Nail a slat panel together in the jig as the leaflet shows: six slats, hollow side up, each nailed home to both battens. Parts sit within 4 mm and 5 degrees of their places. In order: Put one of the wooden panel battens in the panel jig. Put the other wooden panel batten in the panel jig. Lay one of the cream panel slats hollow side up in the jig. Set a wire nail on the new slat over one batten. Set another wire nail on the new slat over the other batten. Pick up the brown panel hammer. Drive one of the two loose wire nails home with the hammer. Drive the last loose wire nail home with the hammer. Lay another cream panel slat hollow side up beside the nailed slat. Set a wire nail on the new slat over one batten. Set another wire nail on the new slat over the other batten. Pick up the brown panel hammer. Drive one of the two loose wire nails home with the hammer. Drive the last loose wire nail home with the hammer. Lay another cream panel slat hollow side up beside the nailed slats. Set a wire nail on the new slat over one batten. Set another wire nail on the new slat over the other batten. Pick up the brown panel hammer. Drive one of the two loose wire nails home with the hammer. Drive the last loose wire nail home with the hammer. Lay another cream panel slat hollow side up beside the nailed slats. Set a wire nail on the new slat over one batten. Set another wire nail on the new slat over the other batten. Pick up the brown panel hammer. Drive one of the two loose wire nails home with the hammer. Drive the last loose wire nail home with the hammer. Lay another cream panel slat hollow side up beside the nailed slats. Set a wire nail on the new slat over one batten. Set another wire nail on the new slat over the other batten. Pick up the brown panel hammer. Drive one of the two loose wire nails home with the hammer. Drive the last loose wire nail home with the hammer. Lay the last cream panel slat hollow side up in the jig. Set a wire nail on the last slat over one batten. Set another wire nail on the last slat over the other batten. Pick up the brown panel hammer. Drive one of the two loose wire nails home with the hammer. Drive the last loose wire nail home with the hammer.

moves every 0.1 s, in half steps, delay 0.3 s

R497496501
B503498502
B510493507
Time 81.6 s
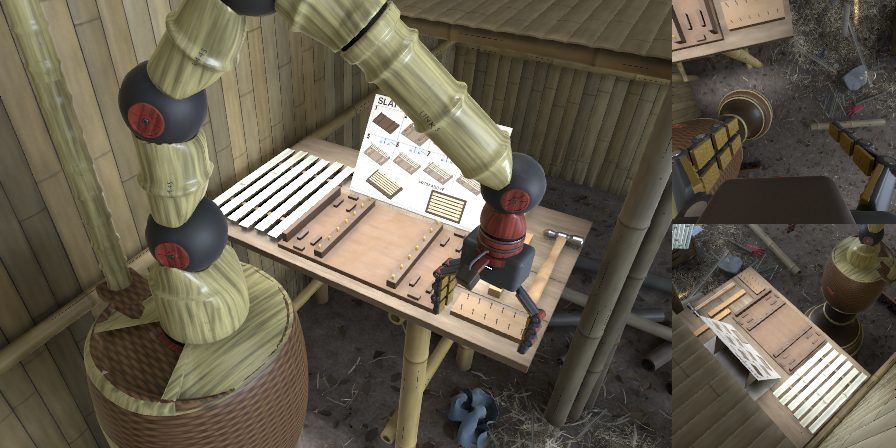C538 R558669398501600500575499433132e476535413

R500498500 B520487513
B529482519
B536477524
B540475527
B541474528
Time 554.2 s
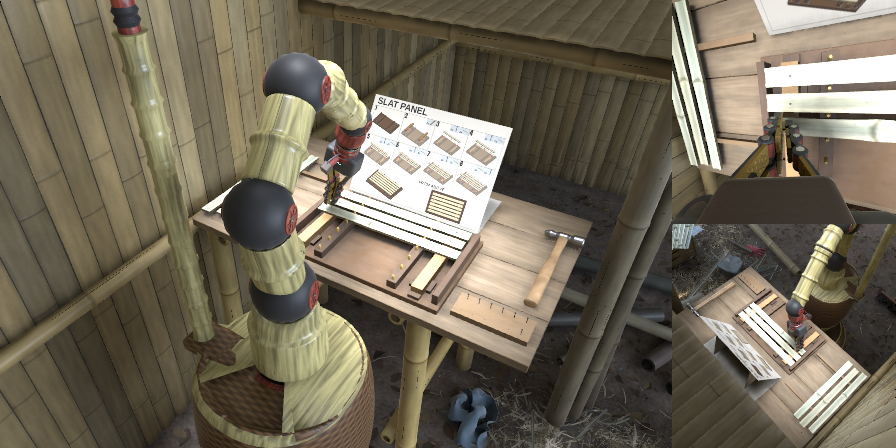C538 R496715561480596521580529447003e483592463

R498520490509500514500
R498522490509500514500
R497522492505500512500
R497522492502500507500
R495522493
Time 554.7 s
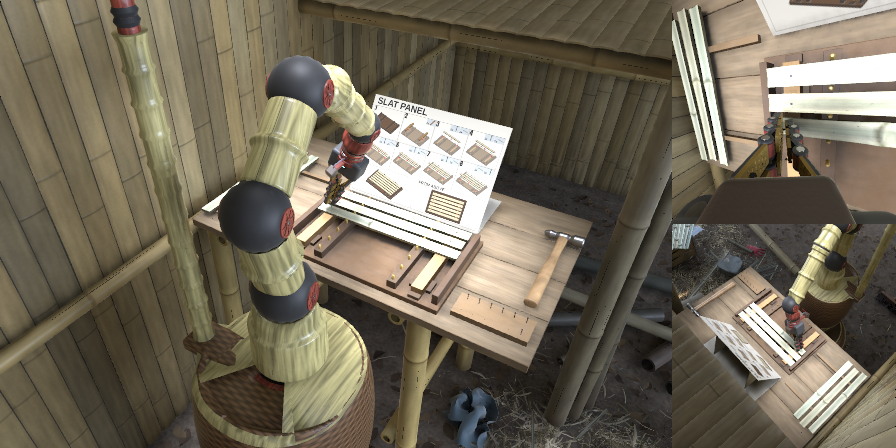C538 R497715561471592527577539449003e485593461

hold
hold
hold
hold
hold
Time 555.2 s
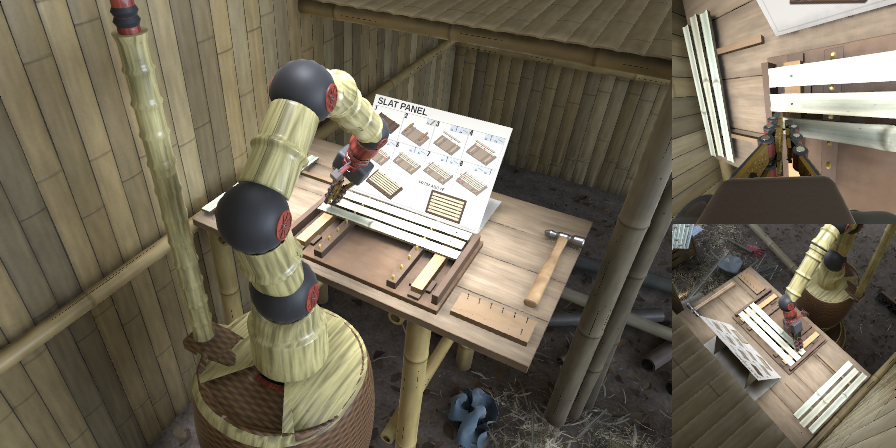C538 R497715561466589531574545450003e486594461

R495522493502498504500
R495524493503498508500
R497524492506500511500
R497524492506500511500
R494526492508500512500
R494526492506500511500
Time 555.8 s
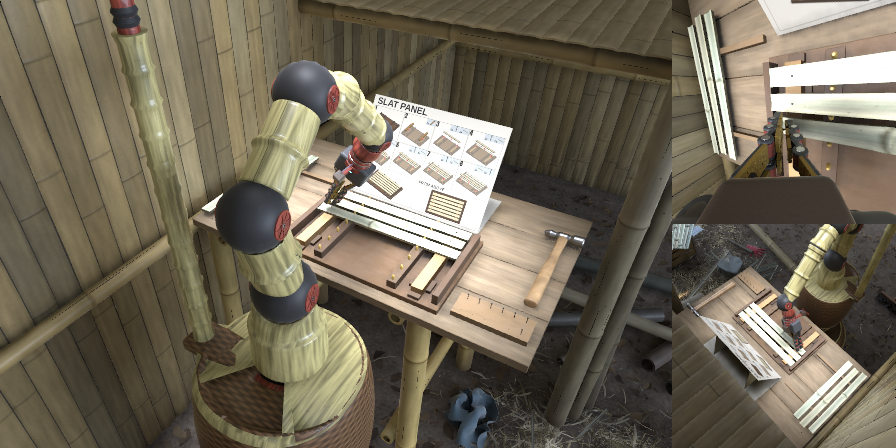C538 R497715561463587532573549452003e487595461

R494526492505500510500
R497526492503500508500
hold
R501524490499500499500
hold
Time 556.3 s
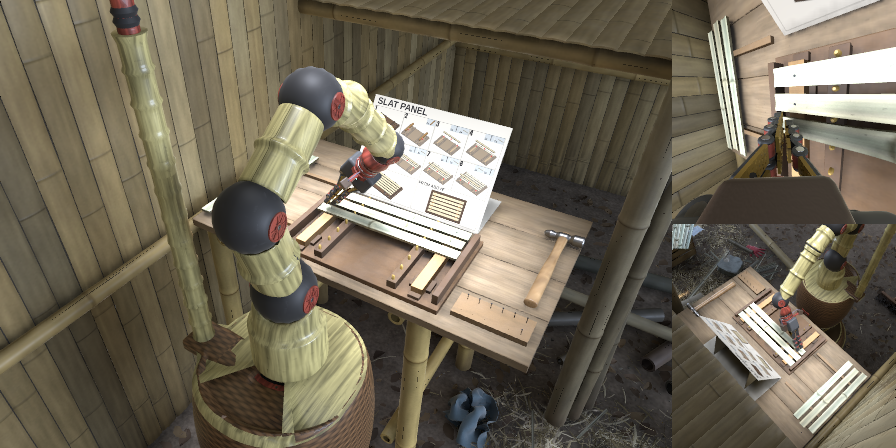C538 R497716560452579539566561456001e489598461

hold
hold
hold
hold
hold
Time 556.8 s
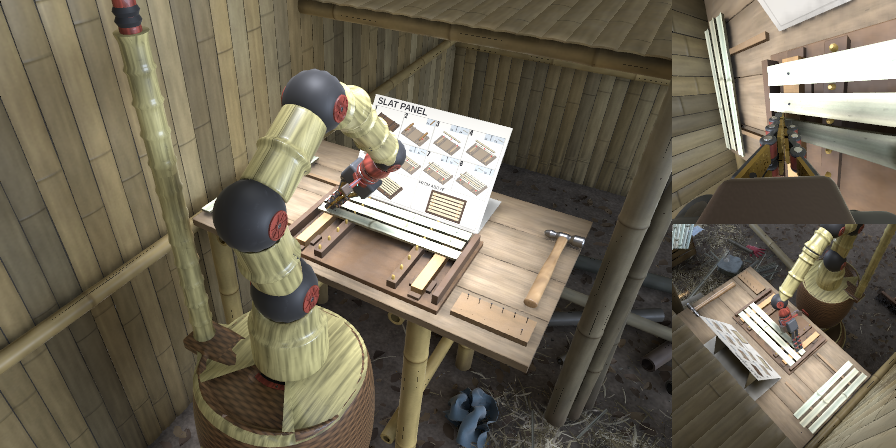C538 R497719560452578539565562456000e490599462

hold
hold
R501498496
hold
R501500496
hold
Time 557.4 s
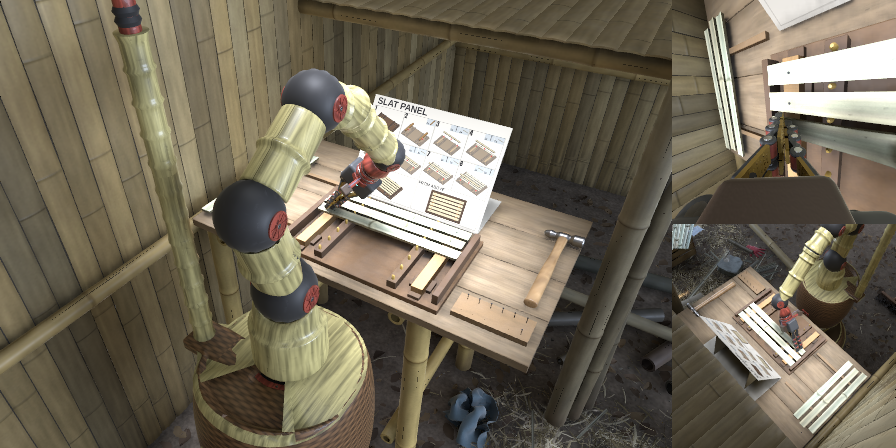C538 R497719560452579539565562456000e490599461

hold
R500492497
R500486497
R500484497
R499484499
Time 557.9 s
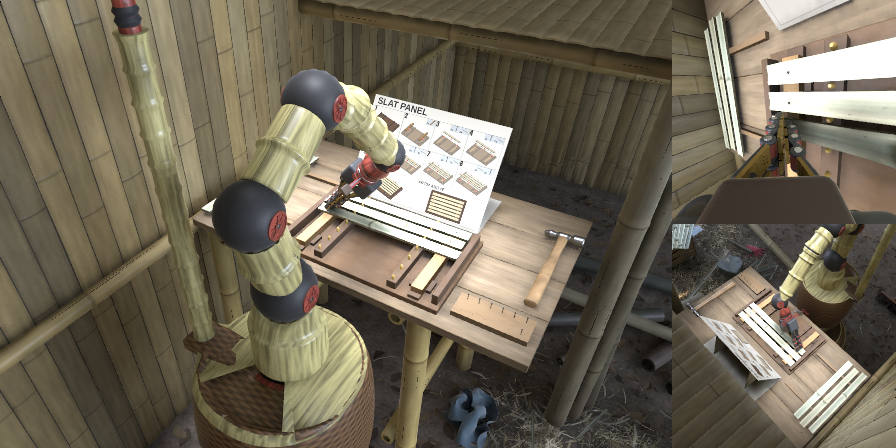C538 R497719559452578539565562456000e490599461

hold
hold
hold
R499490499500496497514
R496482499501490496511
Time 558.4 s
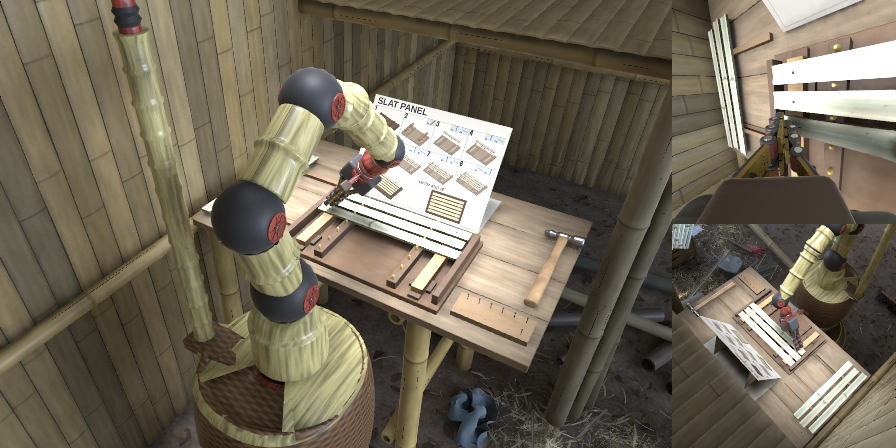C538 R497717559452579539565562456000e489598460

R496484499502480491500
R497492497501472487500
R499494499500466484500
R499496499502466483500
R497498497503466484500
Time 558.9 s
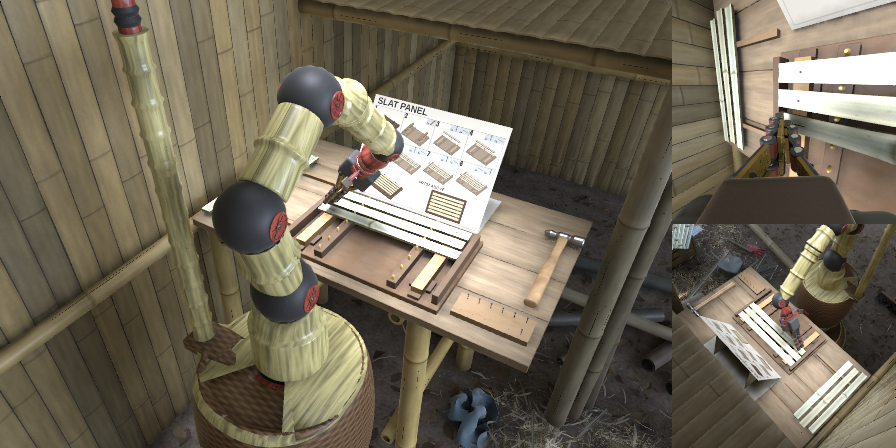C538 R496715559452581535572559464000e489597461

R497496497503466484500
R497496500502466483500
R497496500502466483500
R496498499502466483500
R497496497503466484500
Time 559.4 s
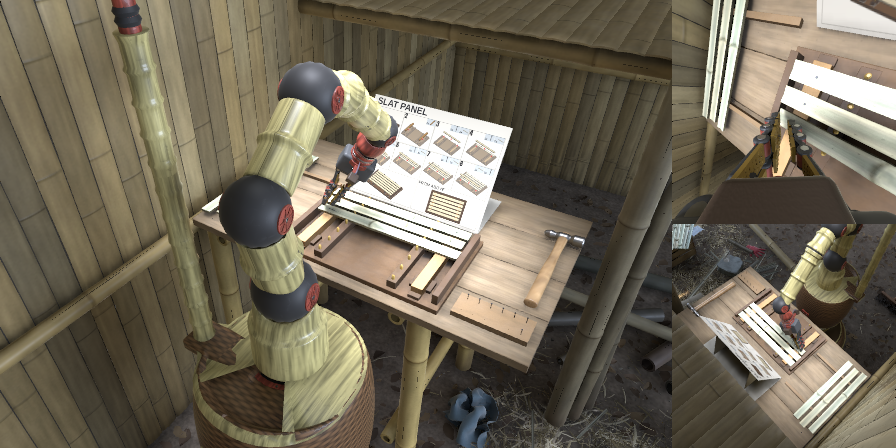C538 R495714560456587521588547490011e488597465

R497496497503466484500
R497496500502466483500
R497498500502466483500
R497498500502466483500
R497498497500466484500
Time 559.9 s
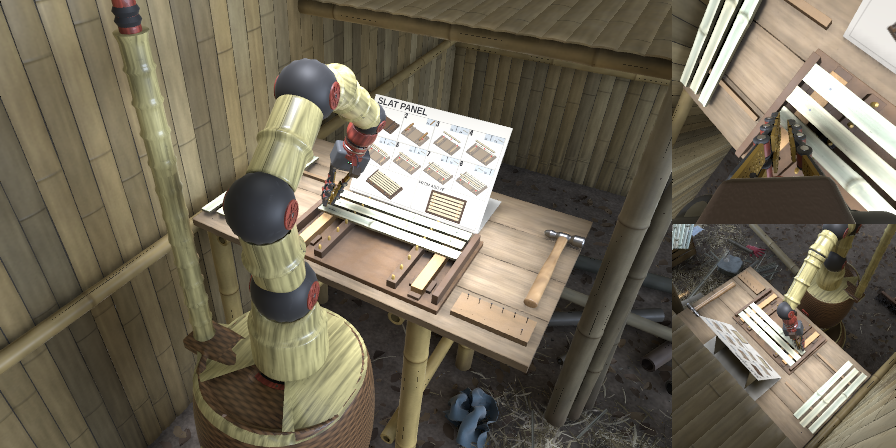C538 R494714560465593511593533519011e487597468

R496496499502466486500
R497498500503466484500
R497498500502466483500
R497496500502466483500
R499496499503466484500
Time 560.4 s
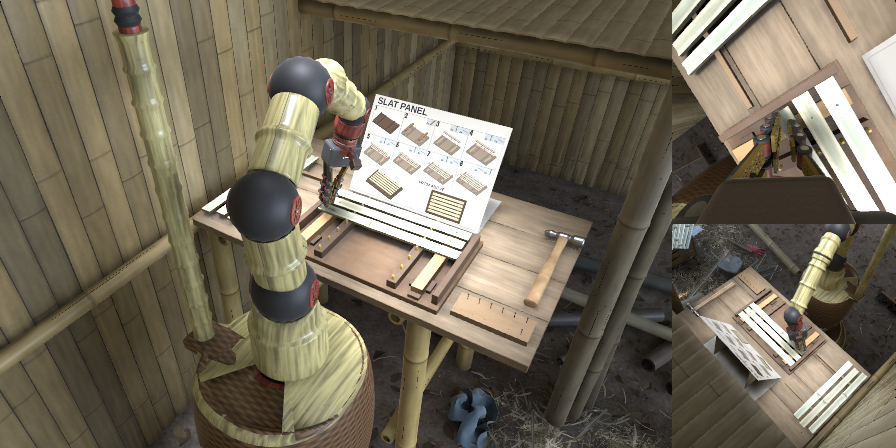C538 R493715561477597503586519548011e484597470

R499498499503466484500
R499500499502466483500
R499500499500468484500
R499500499502472486500
R499510499502482491500
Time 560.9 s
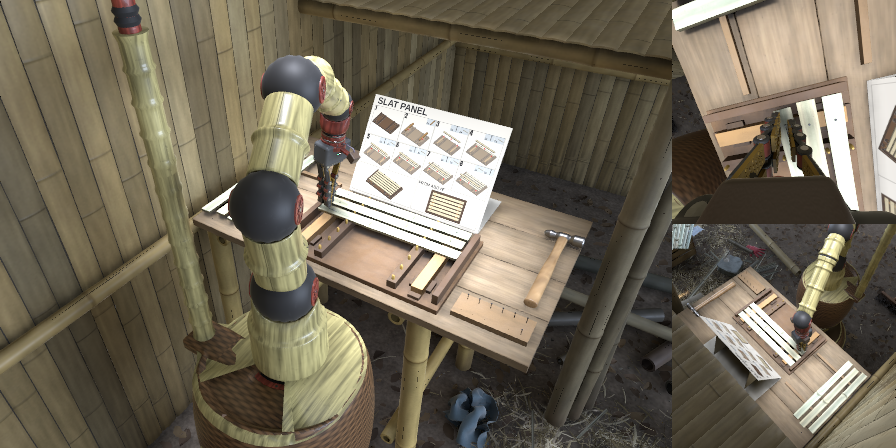C538 R493715561490600500571507570011e481596470

R500518497
R500514497
Re500520503
R500498497
hold
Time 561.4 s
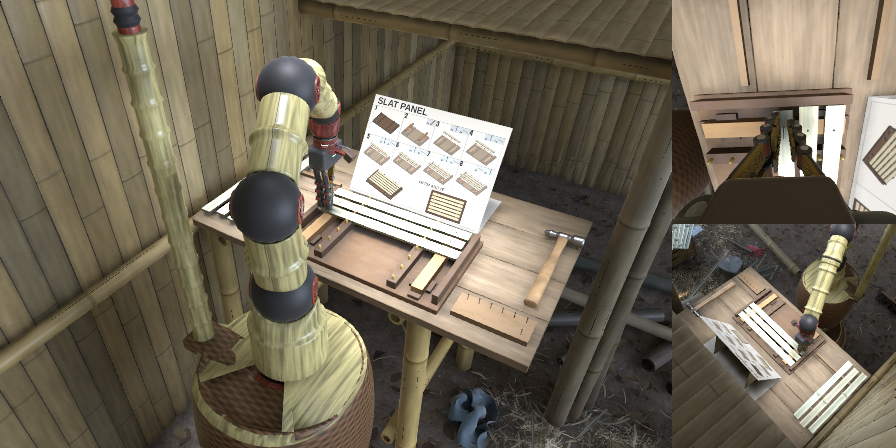C538 R492718562500600500555500583011e479597471

hold
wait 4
R501494499
hold
hold
hold
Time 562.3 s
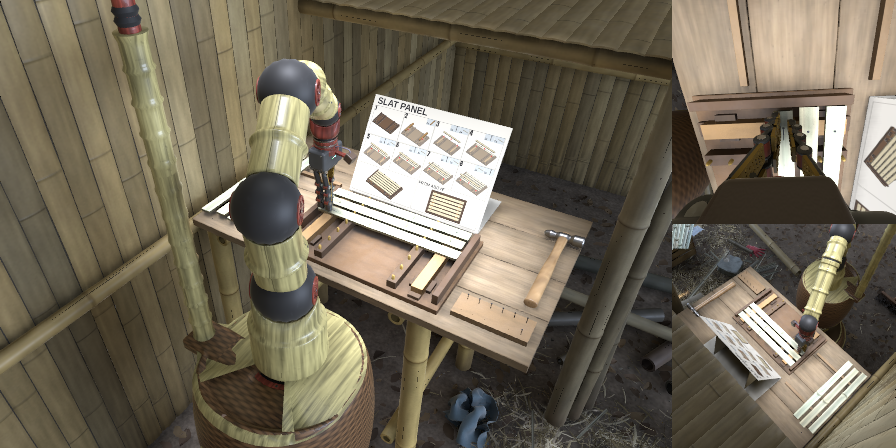C538 R492718562500600500556500583011e479598471

R501498496500500500519
hold
R500496497
hold
hold
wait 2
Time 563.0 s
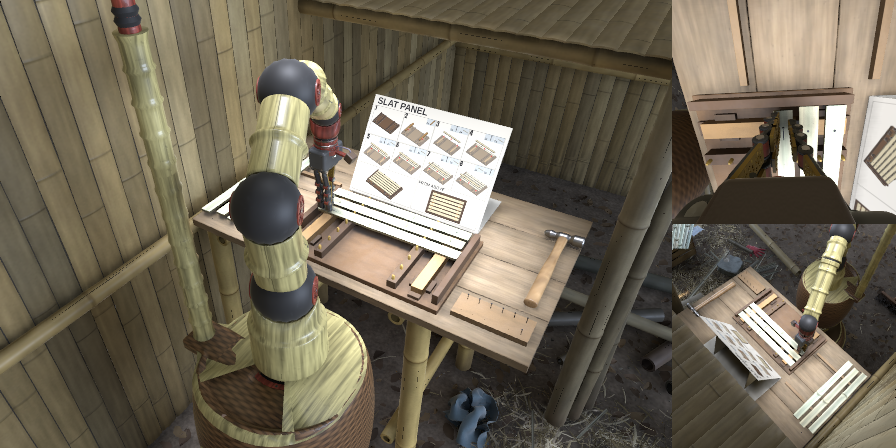C538 R492718562500600500556500583013e479598471

hold
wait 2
R504498501505500497500
R507498504511500494500
R506498505512498492500
R506498505511498494500
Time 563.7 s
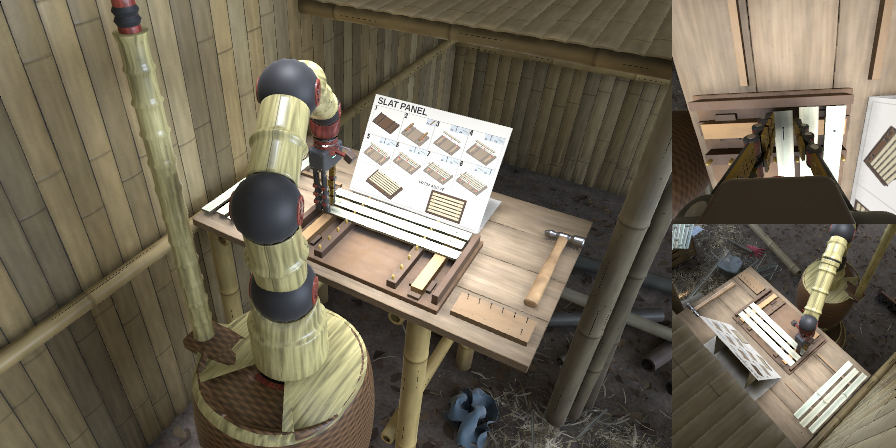C538 R492718562500600500556500583030e479598471

hold
hold
hold
hold
hold
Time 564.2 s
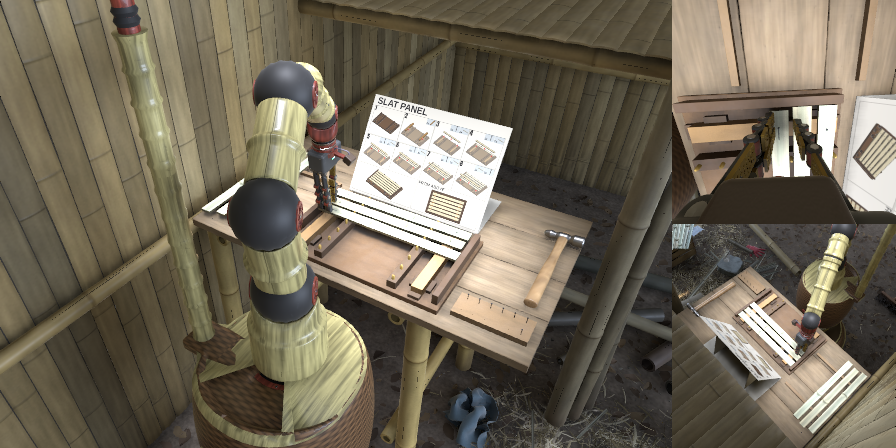C538 R493718563505600508555491583030e478597467

R503502497
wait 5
R503502497
hold
hold
R503506497
R503510497
R503512497
R503514497
R503516497
R503516497501500499470
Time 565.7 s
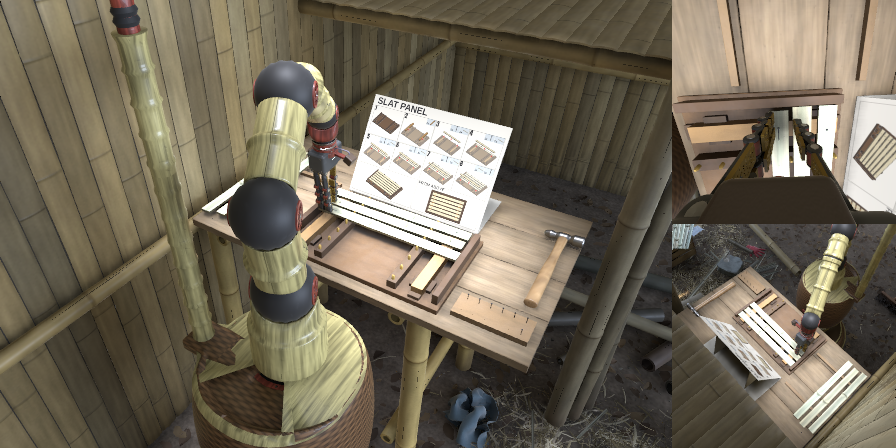C538 R493718563505600508555491583030e478597468

hold
hold
Re499516501
hold
hold
hold
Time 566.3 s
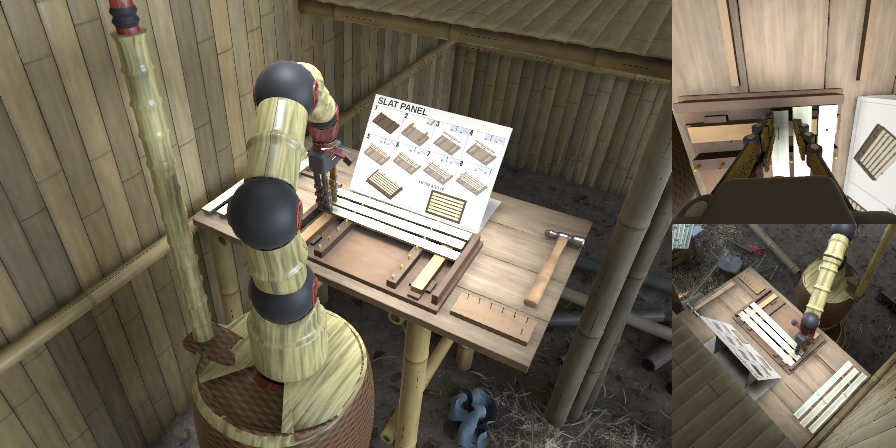C538 R493718563504600507555492583029e478598469

hold
hold
R503508497501500499500
hold
hold
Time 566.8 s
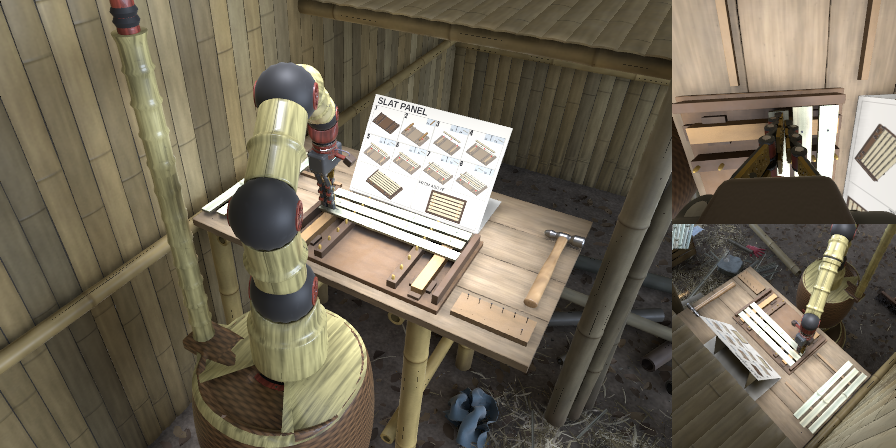C538 R494719563505600507555491583000e478598468

hold
hold
R501502499501500501514
R501494499501500501505
R501488499
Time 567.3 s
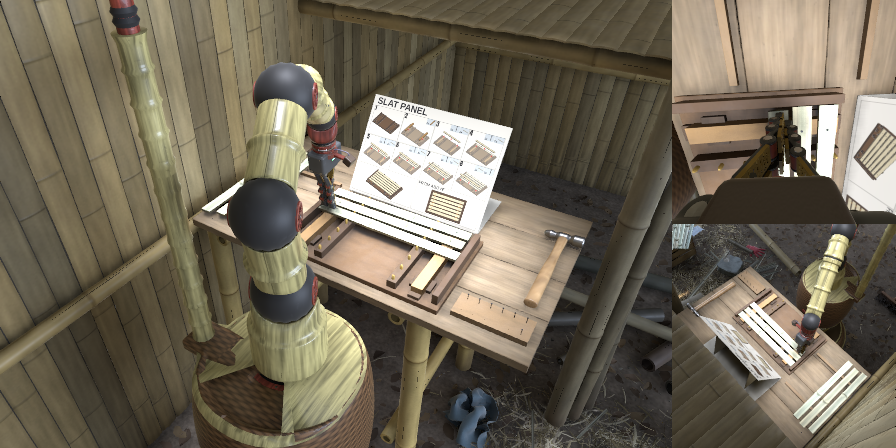C538 R494719563506600508555490583000e478598468

R501488496
R500488494
hold
R500494497
hold
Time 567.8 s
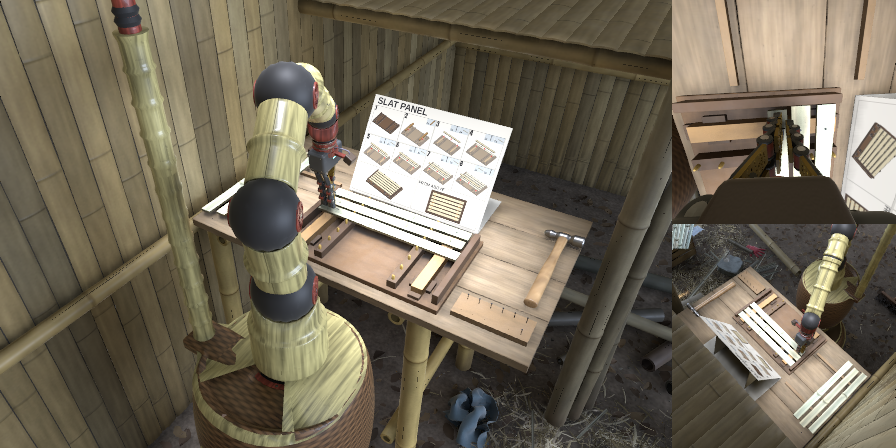C538 R494718564505600508555490583009e478598467

hold
hold
hold
hold
R503502497
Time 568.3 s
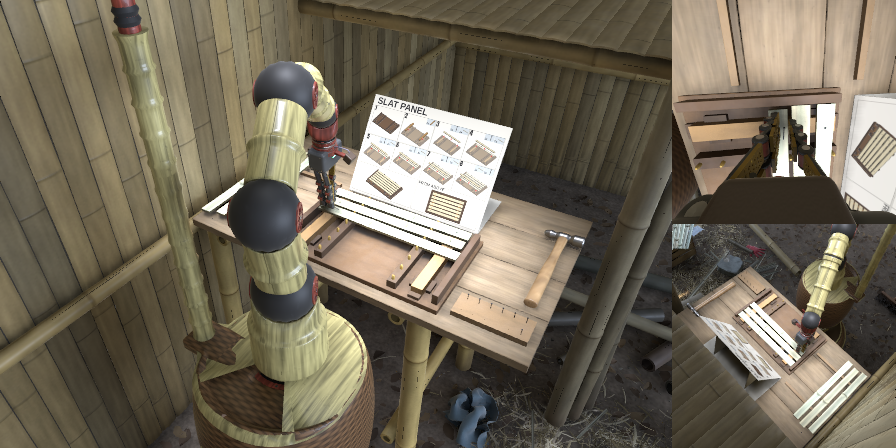C538 R494717563505600508555490583011e478597466

R505508497
R504506498
hold
hold
hold
hold
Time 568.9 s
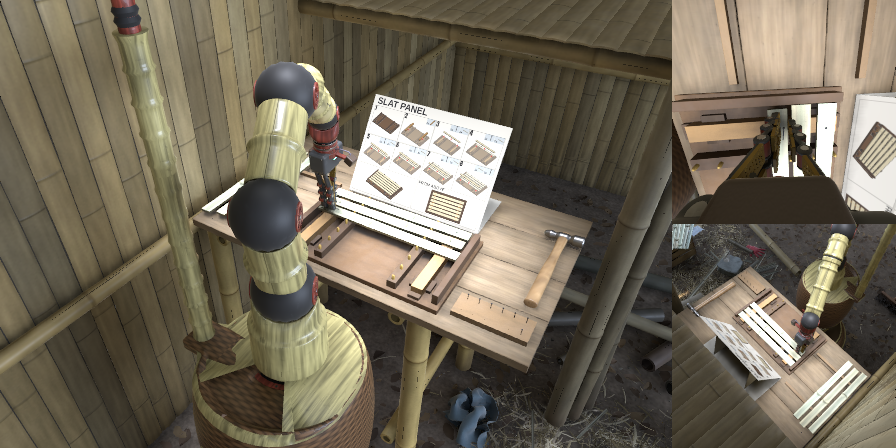C538 R494719563505600508555490583011e478598467

R503500497
R503504497
R500506497
R500506497
hold
R500506497500500500489
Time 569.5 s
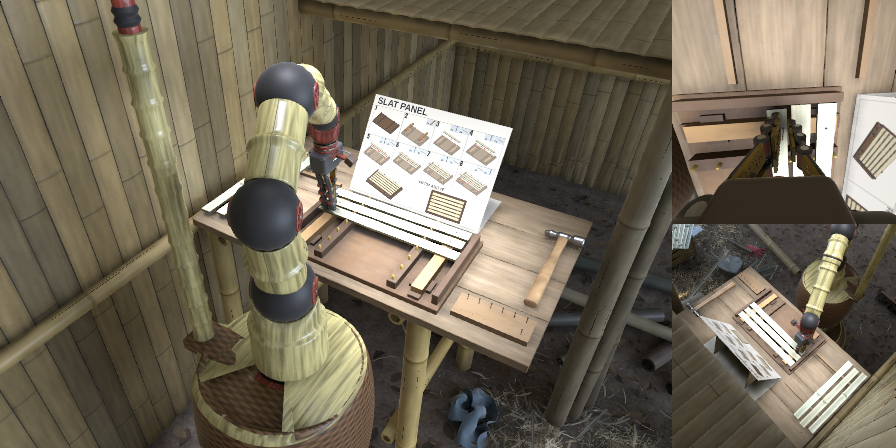C538 R495719563505600508555490583011e478598467

hold
hold
hold
hold
hold
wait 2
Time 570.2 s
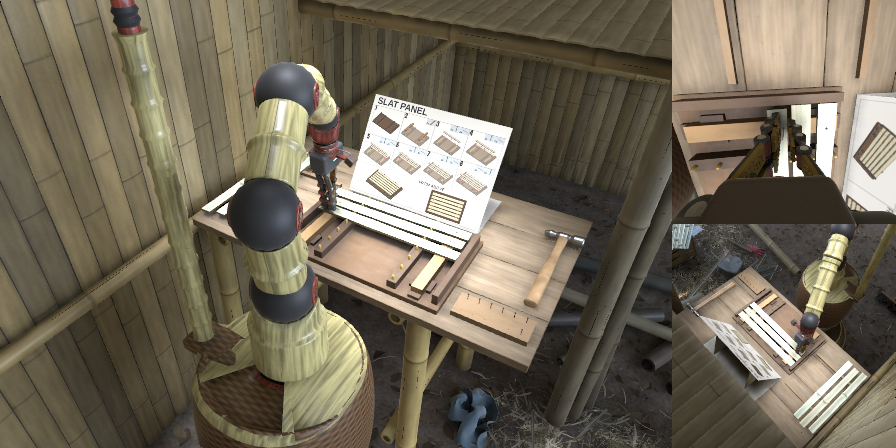C538 R494719563505600508555491583009e478598468

hold
hold
hold
hold
R501498499
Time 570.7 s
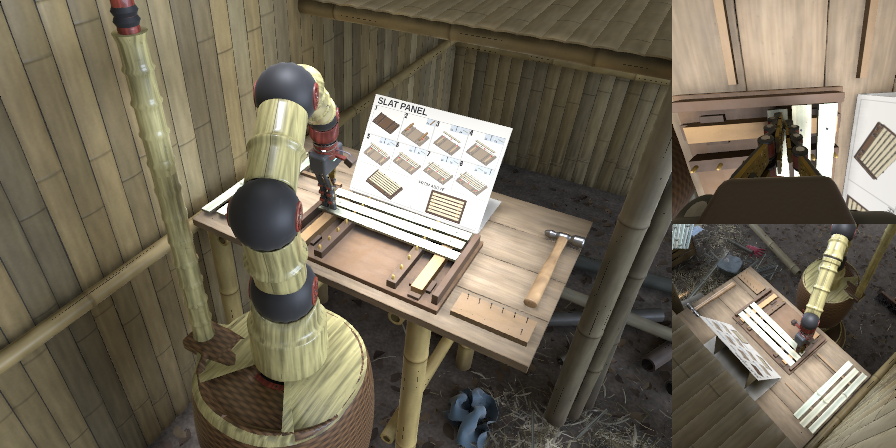C538 R494719563505600508555490583003e478598468

R501490499
R501480499496500502500
R500468497490500505500
R498468496489500506500
R499470499491500508500
R500482497
R501490499
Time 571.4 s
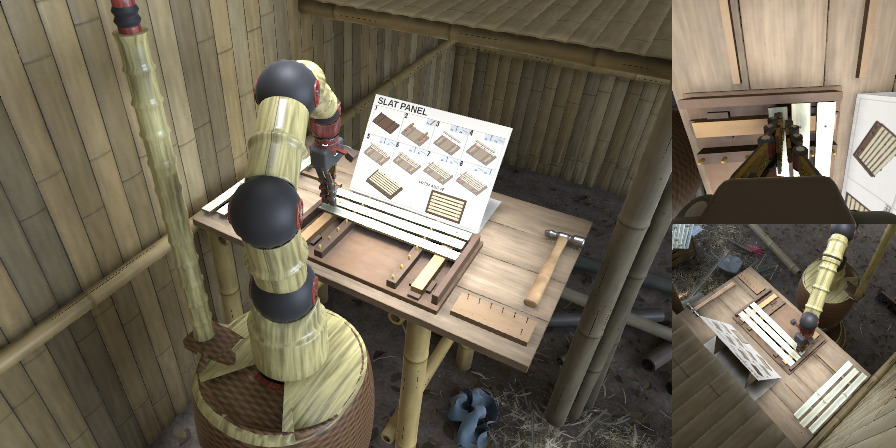C538 R494716563503600504555495583003e479597468

hold
R500496497
hold
hold
hold
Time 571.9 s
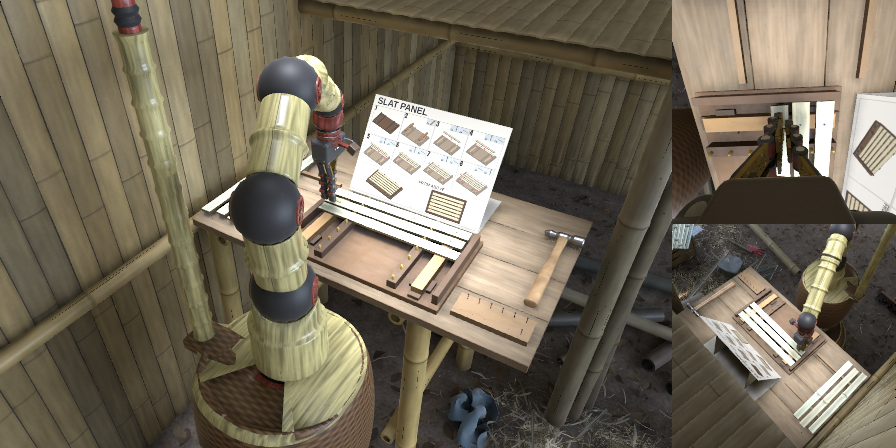C538 R494713563501600500555499583003e479597470

R507498493500506500500
R515498486500514500500
R524498479500524500500
R529496473500534500500
R533496468500538500500
R536496468500538500500
R535496469499538499500
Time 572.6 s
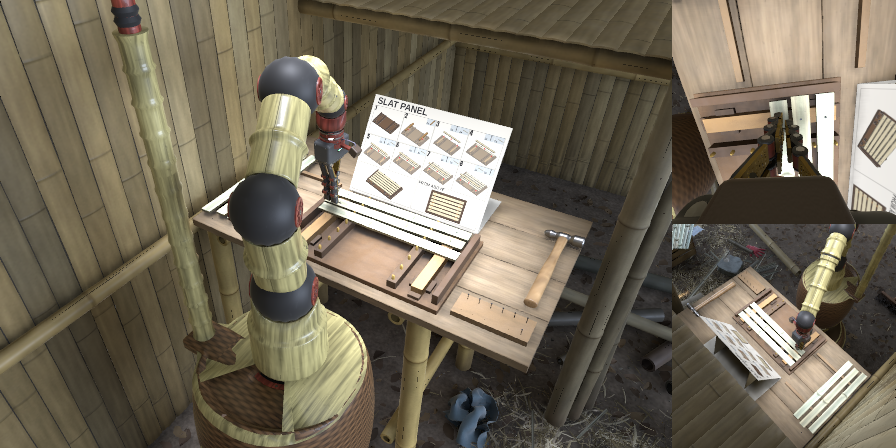C538 R497713561501600500563500578003e480596469

R535498469499538499500
R535498469499538499500
R535498469500538500500
R535498469500540500500
R535496469500538500500
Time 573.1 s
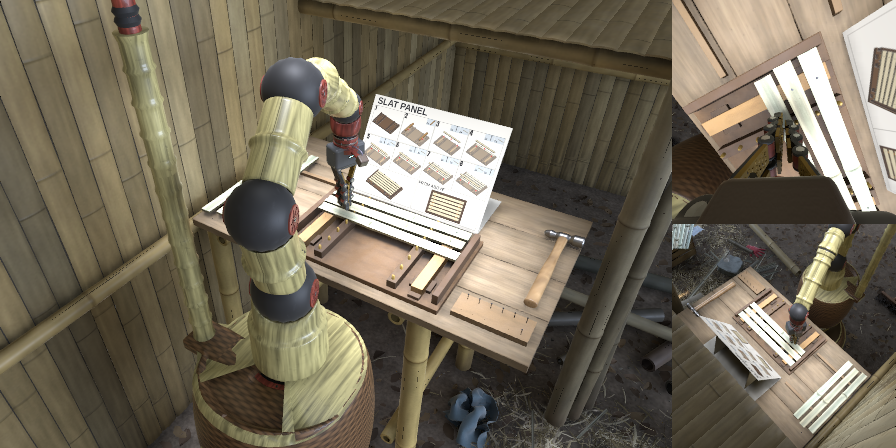C538 R506713554500600500586500551003e482595464

R536496468499538499500
R535498469500538497500
R535498469500538497500
R535498469500538500500
R535496469500538500500
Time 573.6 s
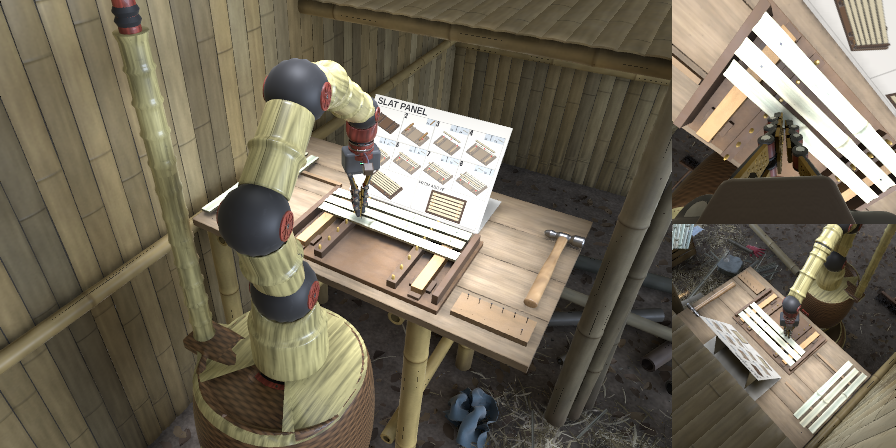C538 R515713546500600500598500518003e483594459

R536496468499538499500
R536498468499540499500
R535498469500540500500
R535498469500538500500
R535496469499538499500
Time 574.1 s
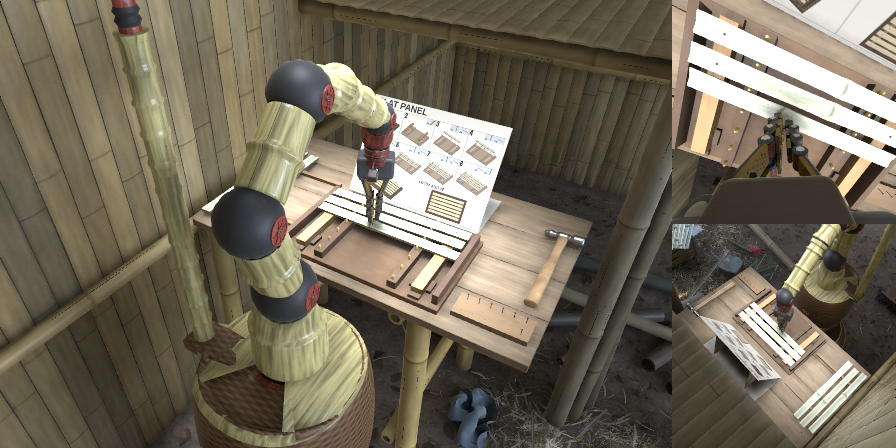C538 R525713539500600500599500483003e485593456

R535498469499538499500
R535498469500538497500
R535498469501538499500
R535496469500538500500
R535496469500538500500
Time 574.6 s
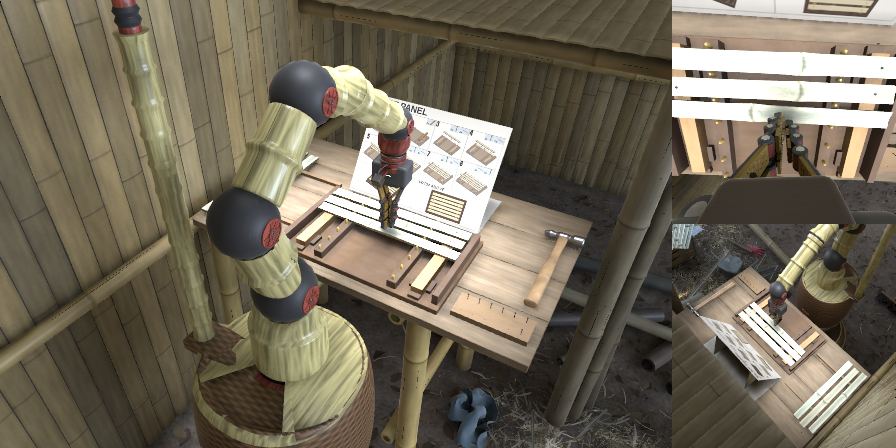C538 R534713531500600500586500449003e486592454

R535498469499538499500
R535498469499538499500
R535498469499538499500
R535498469500538500500
R535498469500540500500
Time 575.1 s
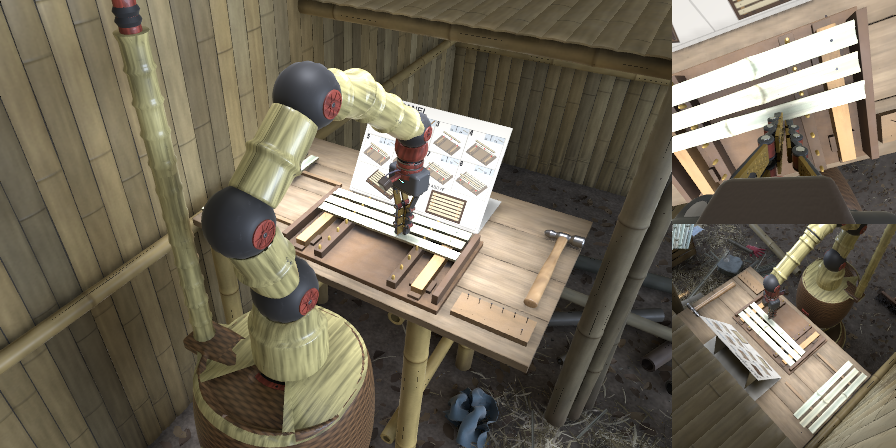C538 R543713524500600500566500425003e488592451

R535498469499540499500
R535498469499538499500
R535498469500538497500
R535498469500538497500
R533498468500538500500
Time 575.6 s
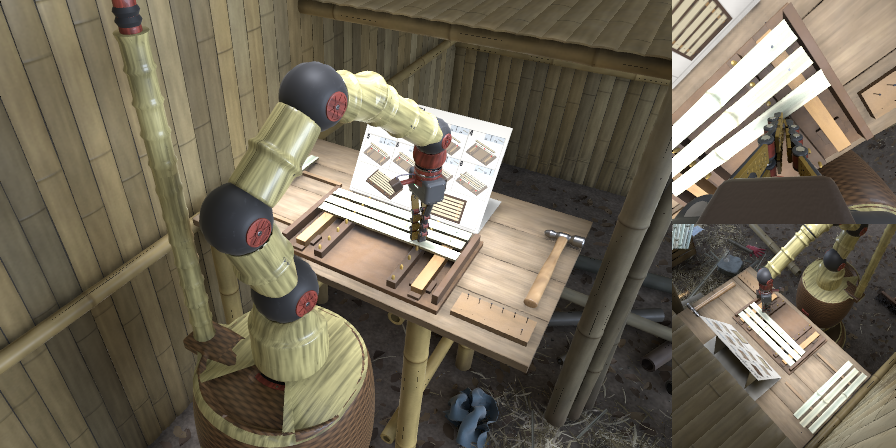C538 R552714517500600500535500406003e490592450

R533498468500538500500
R535498469499538499500
R534496471499538499500
R534496471499538499500
R534498471500538500500
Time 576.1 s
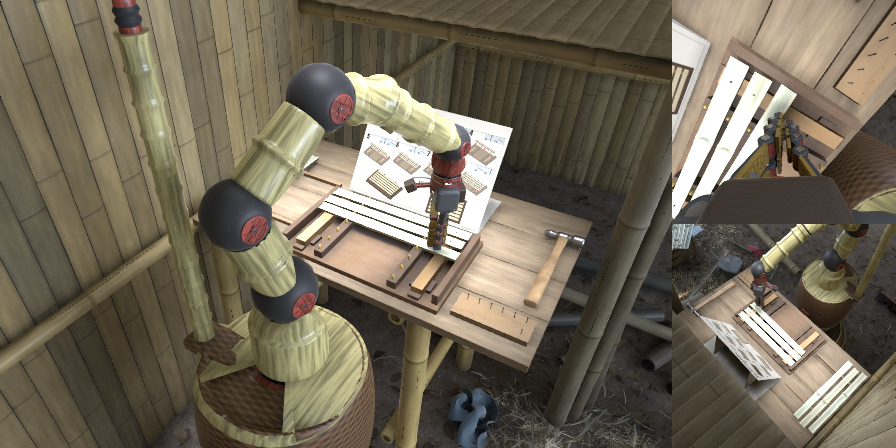C538 R561714509500600500501500400003e493592449

R534498471500538500500
R534498471500538497500
R527502476500534497500
R519508482499528499500
R512518487499518499500
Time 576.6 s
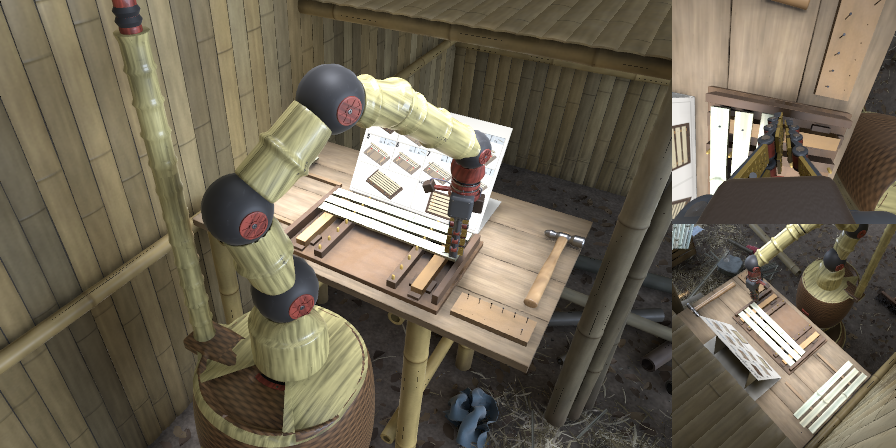C538 R572714501499600500463500407003e497592449

R508524491
R502516494
hold
R499496499
Re496526496
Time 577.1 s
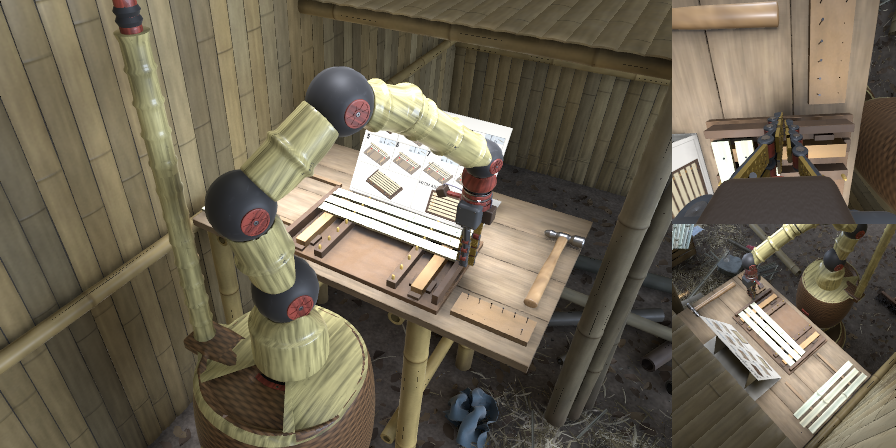C538 R577718496500600500444500417003e500594450

Re494528498
hold
hold
hold
hold
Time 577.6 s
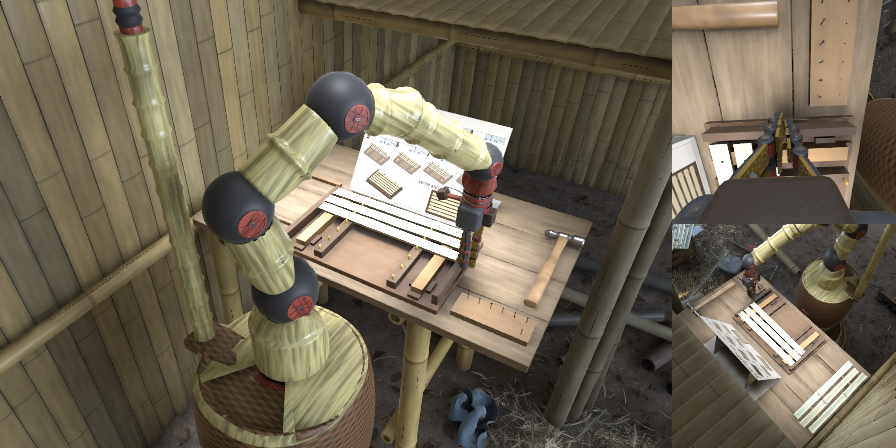C538 R577719496501600500445500417003e500596449

R499498499501500501500
hold
hold
hold
hold
hold
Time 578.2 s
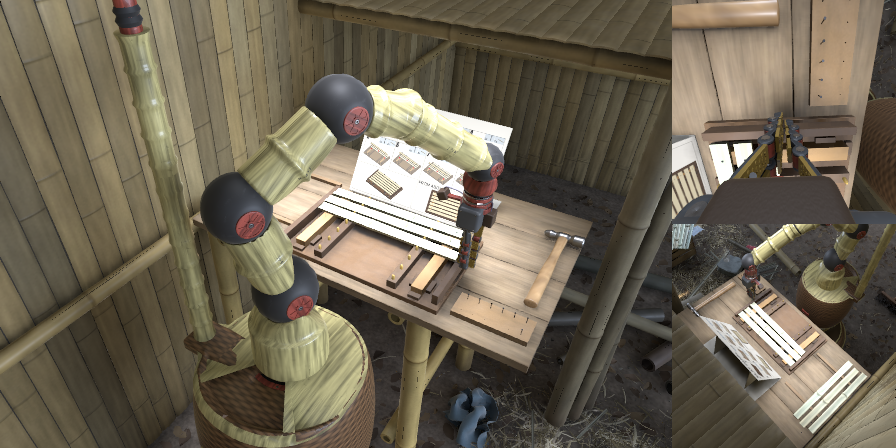C538 R577719496500600500445500417003e500596449

hold
R497496500
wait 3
R500502500
R500504503
R500506503
R501504501
R500502500
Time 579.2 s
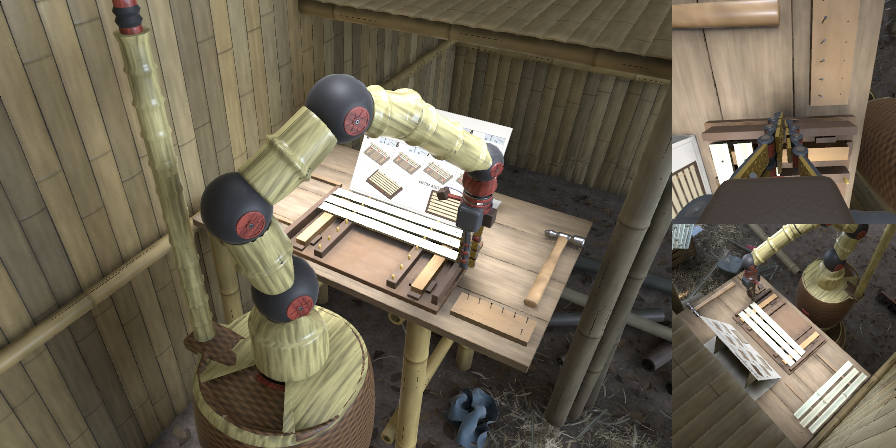C538 R577719496500600500445500417003e500596449

hold
hold
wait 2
R499500499499500499514
R499500499499500499503
hold
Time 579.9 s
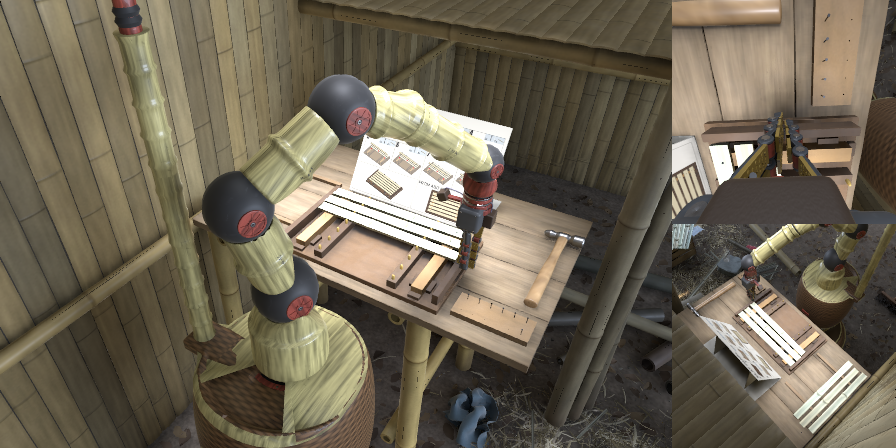C538 R578720497500600500445500417003e501597450

hold
hold
hold
hold
hold
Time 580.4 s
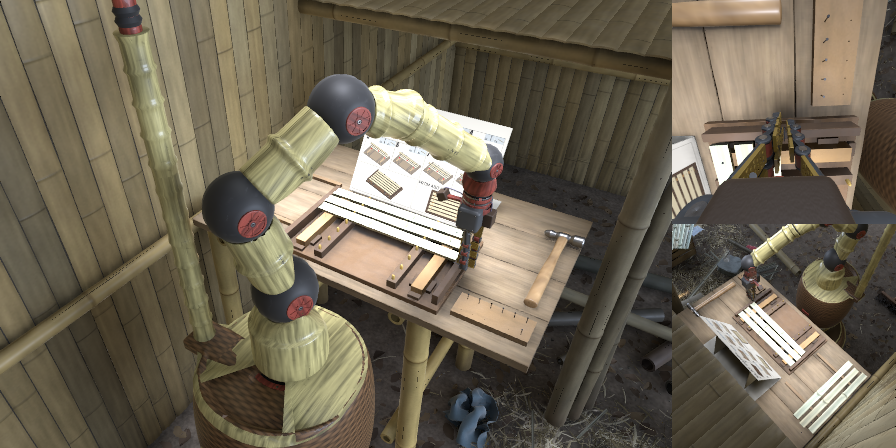C538 R578720497500600500445500417010e501597450

R500482497501500501504
R501468496502500504500
R505470494509500514500
R508486494517500523500
R511498494522500530500
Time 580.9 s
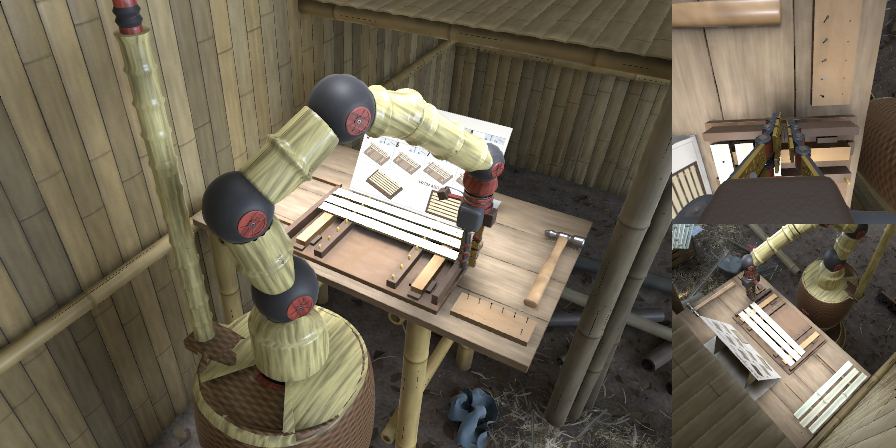C538 R578719497500600500445500417008e501597450

R512502492522500533500
R511504491522500533500
R511504491522500533500
R511502491522500533500
R511502491522500530500
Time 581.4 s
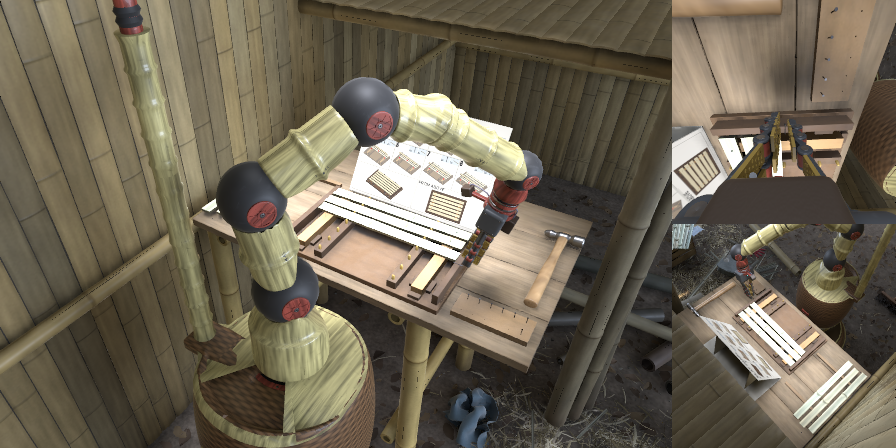C538 R580716495476596516445500417012e510598449

R509504492522500530500
R508502494522500533500
R505504494522500533500
R504506496520500531500
R500508497520500531500
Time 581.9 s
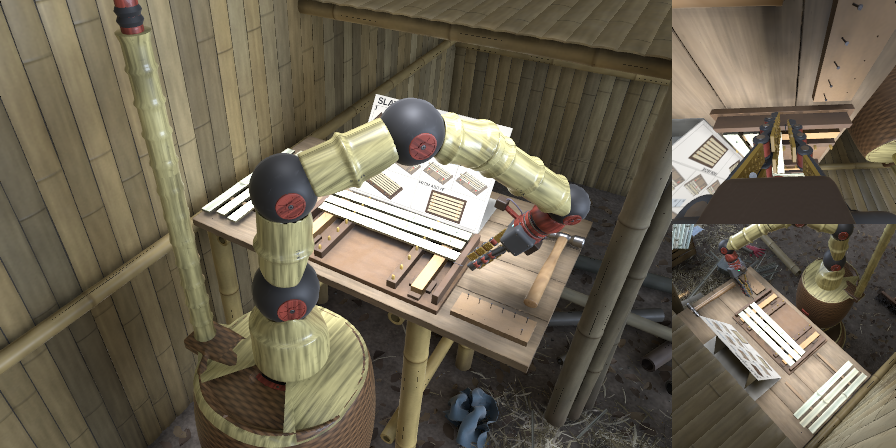C538 R583718493453583531445500416012e529606448

R497510500522500533500
R492514503522502533500
R488516505522502533500
R486516507520500531500
R486514507519500527500
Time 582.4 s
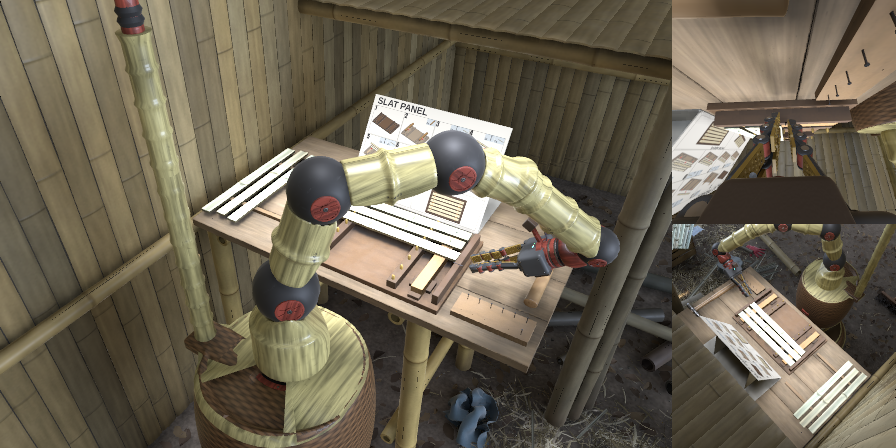C538 R585721492430555546445500416012e547620446

R486510507514500520500
R486504507508500512500
R488500508503500505500
R488498508
R488498508
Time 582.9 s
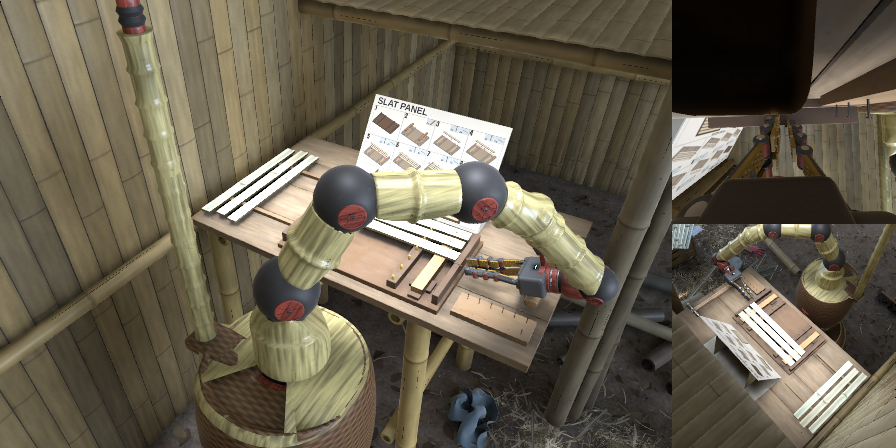C538 R582725494420529553445500416012e558635446

R488498508
hold
hold
R497496500
hold
